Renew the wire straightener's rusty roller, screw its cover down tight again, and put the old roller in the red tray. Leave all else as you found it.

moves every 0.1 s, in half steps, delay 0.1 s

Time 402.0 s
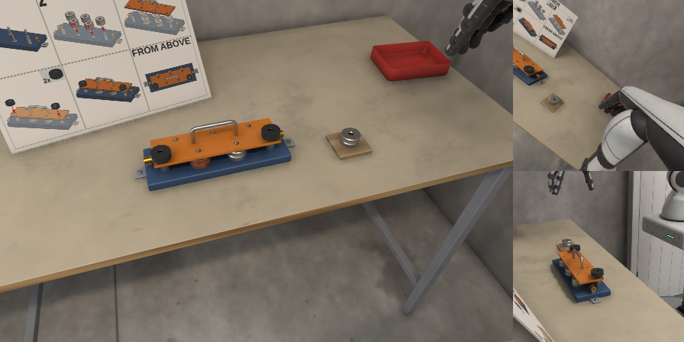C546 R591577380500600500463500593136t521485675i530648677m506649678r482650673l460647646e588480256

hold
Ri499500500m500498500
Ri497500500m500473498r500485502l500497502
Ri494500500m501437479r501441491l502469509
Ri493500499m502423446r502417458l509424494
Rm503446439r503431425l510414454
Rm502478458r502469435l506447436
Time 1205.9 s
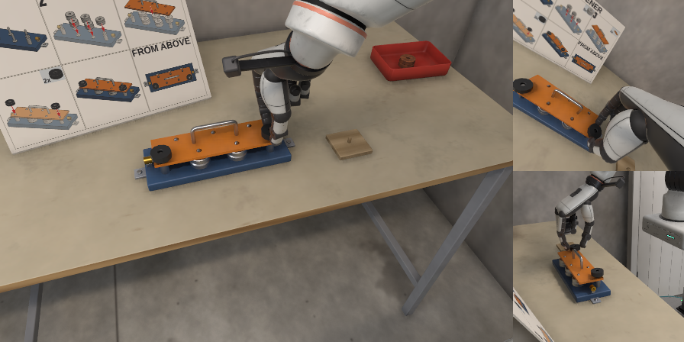C546 R505607381500600500473500596015t522542676i522595678m509562602r486557591l470556582e572484285

Rm500500496r500500496
Rm500500496r500501496l500501497
Rm500500496r499501496l500501497
Ri501489498m500500496r499501496l500501497
Rm500500496r500501496l500501497
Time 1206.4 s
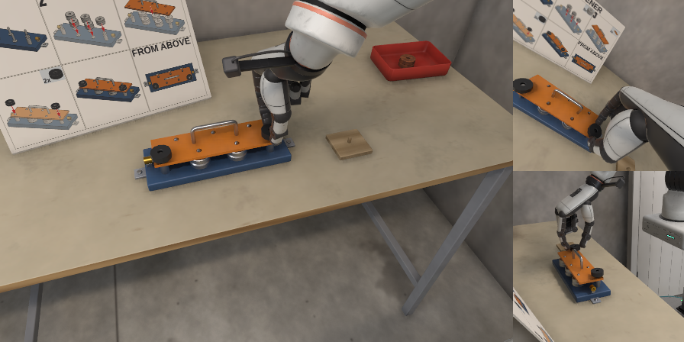C546 R505607381500600500473500596015t521543676i522595678m509562595r486558585l470558577e572484285

R501498498500504500500
R501498498500512500500m500501497r500502498l500501498
R501500498500520500500
R504500499500526500500
R504498499500532500500t502508498m500501499r499502499
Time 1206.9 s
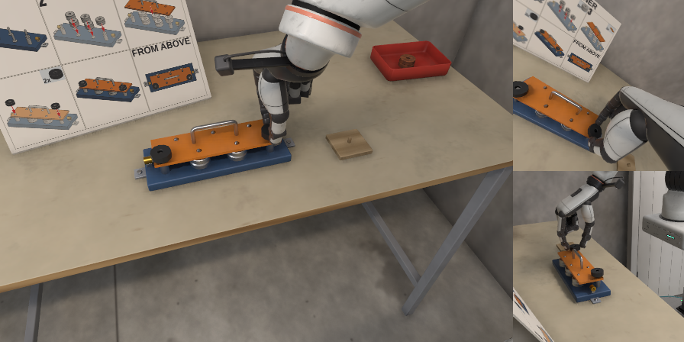C546 R505607381500600500481500598015t520543676i521595678m509563590r486559580l469560573e571484285

R501498498500536500500
R501498498500538500500
R501500498500536498500
R501500498500536498500
R501500498500536498500
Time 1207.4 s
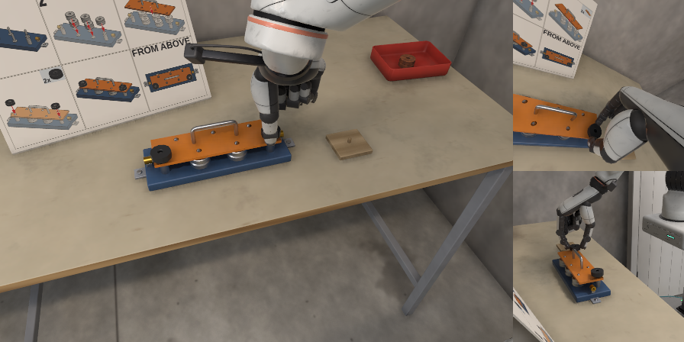C546 R505607381499600500514500599015t521542676i521594678m509564589r486561580l469560573e567486287

R504500499498536499500
R503500497498536500500
R501500498500536500500
R502500500500538498500
R504500499498536499500
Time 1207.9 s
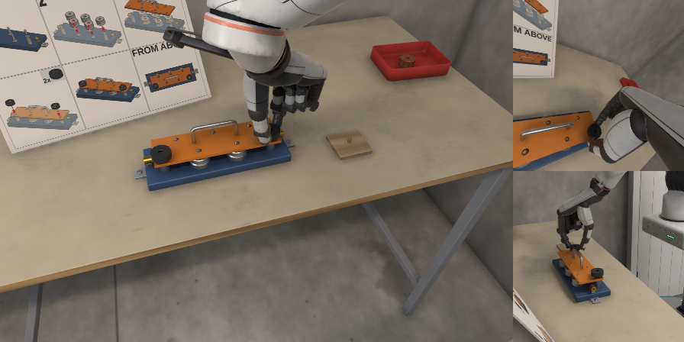C546 R504607381499600500544500590015t522542676i521594678m509564589r486561580l469560573e560489290

R503500497498536499500
R503500497500536500500
R502500500500536500500
R504500499498536499500
R504500499498536499500
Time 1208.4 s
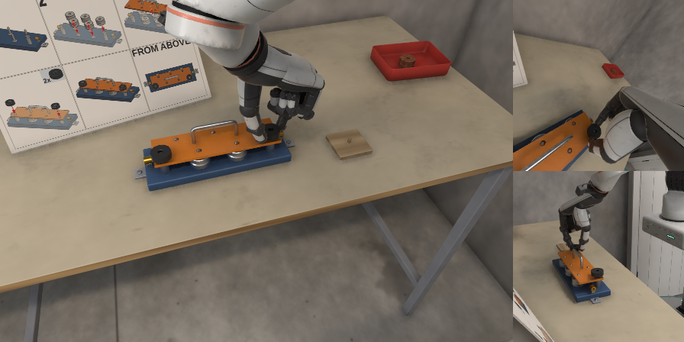C546 R504607381499600501574500567016t522542676i521594678m509564589r486561580l469560573e553494295

R504500499500536500500
R504500499500536500500
R504500499498536500500
R504500499498536500500
R504500501500536500500
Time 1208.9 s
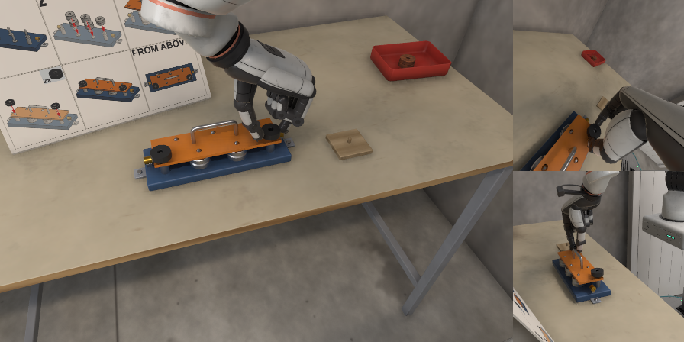C546 R504608381500600500593500538016t522541676i522593678m509564589r486561580l469560573e547500301

R504500501500536500500
R504500499498536500500
R504500499498536500500
R504500499498536500500
R504500501500536500500
